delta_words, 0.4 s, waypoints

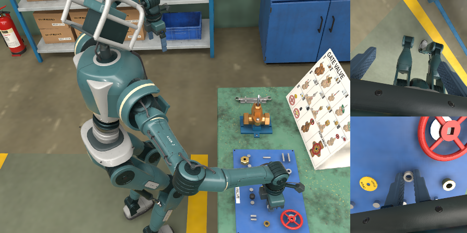R 236 1181 646, 0 100 0, 9 0 -100, 17. L -165 909 1329, 0 100 0, 53 0 -85, 110. Base. Camera 1196, -7 72 69, 100 9 0

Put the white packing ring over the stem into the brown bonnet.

R right 1 up 9 tipaway 0 close 8 B500500500
